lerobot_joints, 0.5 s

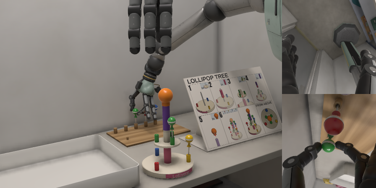R joints 80 62 -122 56 -27 22 -45, 609 -593 98, 40 12 -91, -77 59 -26, 25, tips 0 -23 145, 23 98 133, 0 20 146, -23 99 132. L joints 1 134 13 119 -75 44 -140, 389 401 507, 0 0 -100, 0 -100 0, 126, tips 0 76 145, 23 -74 147, 0 -74 147, -23 -74 147. Torso joints 914. Base. Camera 315 1023 562, 16 -96 -23, -99 -15 -4
{"right_j1.pos": 80.5, "right_j2.pos": 61.8, "right_j3.pos": -121.6, "right_j4.pos": 56.5, "right_j5.pos": -27.1, "right_j6.pos": 21.6, "right_j7.pos": -44.8, "right_grip.pos": 20, "right_thumb_x.pos": 0.0, "right_thumb_y.pos": -23.3, "right_thumb_z.pos": 144.5, "right_index_x.pos": 23.0, "right_index_y.pos": 98.5, "right_index_z.pos": 132.8, "right_middle_x.pos": 0.0, "right_middle_y.pos": 19.6, "right_middle_z.pos": 146.2, "right_ring_x.pos": -23.0, "right_ring_y.pos": 99.3, "right_ring_z.pos": 132.1, "left_j1.pos": 0.9, "left_j2.pos": 134.1, "left_j3.pos": 13.2, "left_j4.pos": 119.2, "left_j5.pos": -75.2, "left_j6.pos": 44.0, "left_j7.pos": -139.7, "left_grip.pos": 100, "left_thumb_x.pos": 0.0, "left_thumb_y.pos": 75.7, "left_thumb_z.pos": 144.9, "left_index_x.pos": 23.0, "left_index_y.pos": -74.1, "left_index_z.pos": 146.5, "left_middle_x.pos": 0.0, "left_middle_y.pos": -74.1, "left_middle_z.pos": 146.5, "left_ring_x.pos": -23.0, "left_ring_y.pos": -74.1, "left_ring_z.pos": 146.5, "t1.pos": 913.5, "forward.pos": 0.0, "left.pos": 0.0, "turn_left.pos": 0.0}

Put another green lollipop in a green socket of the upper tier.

{"right_j1.pos": 84.3, "right_j2.pos": 63.9, "right_j3.pos": -121.7, "right_j4.pos": 59.6, "right_j5.pos": -30.5, "right_j6.pos": 20.5, "right_j7.pos": -45.9, "right_grip.pos": 4, "right_thumb_x.pos": 0.0, "right_thumb_y.pos": 3.2, "right_thumb_z.pos": 133.9, "right_index_x.pos": 23.0, "right_index_y.pos": 90.9, "right_index_z.pos": 138.2, "right_middle_x.pos": 0.0, "right_middle_y.pos": -15.8, "right_middle_z.pos": 127.2, "right_ring_x.pos": -23.0, "right_ring_y.pos": 91.8, "right_ring_z.pos": 138.0, "left_j1.pos": 1.0, "left_j2.pos": 134.0, "left_j3.pos": 13.2, "left_j4.pos": 119.2, "left_j5.pos": -75.2, "left_j6.pos": 44.0, "left_j7.pos": -139.8, "left_grip.pos": 100, "left_thumb_x.pos": 0.0, "left_thumb_y.pos": 75.7, "left_thumb_z.pos": 144.9, "left_index_x.pos": 23.0, "left_index_y.pos": -74.1, "left_index_z.pos": 146.5, "left_middle_x.pos": 0.0, "left_middle_y.pos": -74.1, "left_middle_z.pos": 146.5, "left_ring_x.pos": -23.0, "left_ring_y.pos": -74.1, "left_ring_z.pos": 146.5, "t1.pos": 913.6, "forward.pos": 0.0, "left.pos": 0.0, "turn_left.pos": 0.0}
